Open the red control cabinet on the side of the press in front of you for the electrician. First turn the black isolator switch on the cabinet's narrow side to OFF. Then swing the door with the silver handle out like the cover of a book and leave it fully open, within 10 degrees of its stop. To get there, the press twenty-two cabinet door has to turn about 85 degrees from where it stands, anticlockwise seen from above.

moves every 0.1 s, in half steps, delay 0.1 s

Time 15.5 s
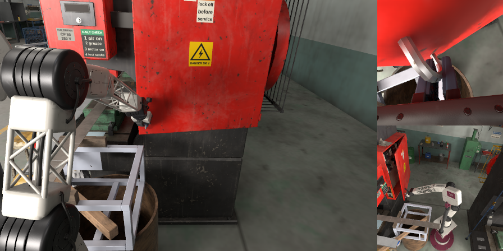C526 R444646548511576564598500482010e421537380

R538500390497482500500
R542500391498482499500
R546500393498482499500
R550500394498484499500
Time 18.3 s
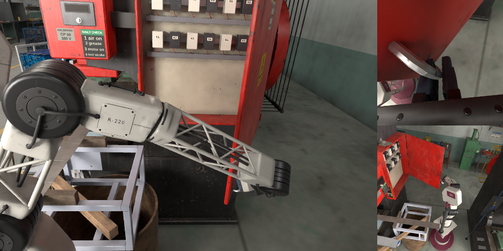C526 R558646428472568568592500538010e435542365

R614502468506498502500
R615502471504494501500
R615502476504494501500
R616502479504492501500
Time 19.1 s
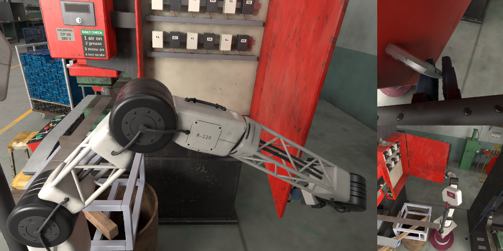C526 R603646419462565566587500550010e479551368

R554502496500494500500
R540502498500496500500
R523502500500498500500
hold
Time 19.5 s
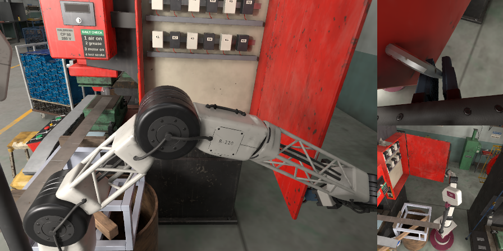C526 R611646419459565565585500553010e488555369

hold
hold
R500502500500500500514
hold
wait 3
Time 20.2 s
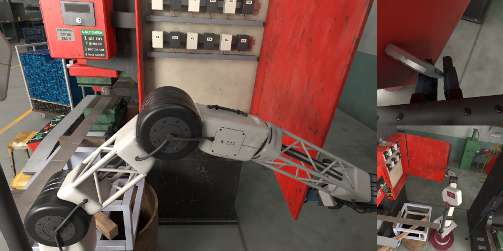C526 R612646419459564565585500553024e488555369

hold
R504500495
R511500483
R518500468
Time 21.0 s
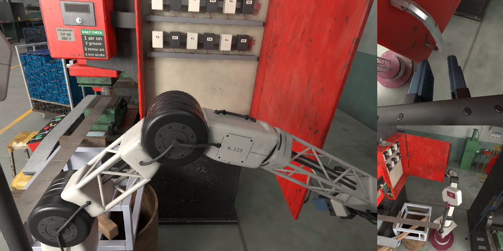C526 R617646404459564565585500553024e492556365

R508500415
R504500427
R500500442
R498500458
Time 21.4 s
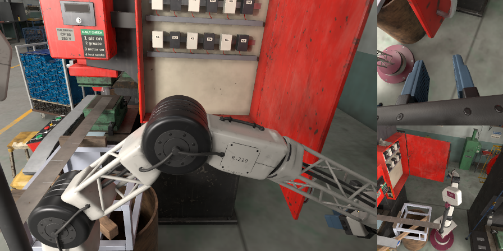C526 R619646389459564565585500553045e493557359

R499500479
R499500494
hold
hold
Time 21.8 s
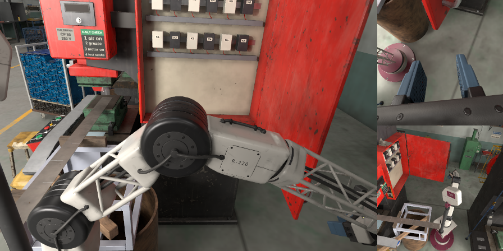C526 R618646386459564565585500553045e493557359

hold
R500500500
hold
hold
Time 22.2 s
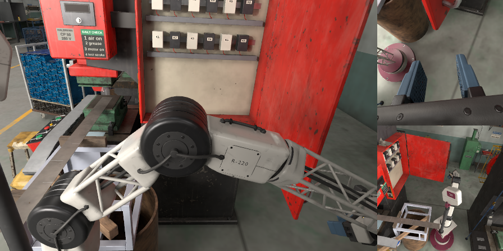C526 R618646386459564565585500553045e493557359

hold
hold
hold
hold
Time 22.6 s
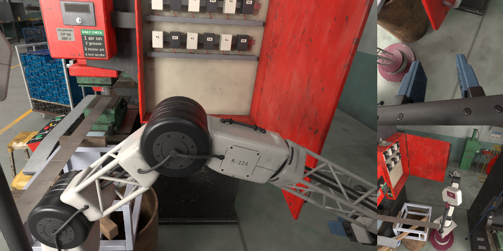C526 R618646386459564565585500553045e493557359

done
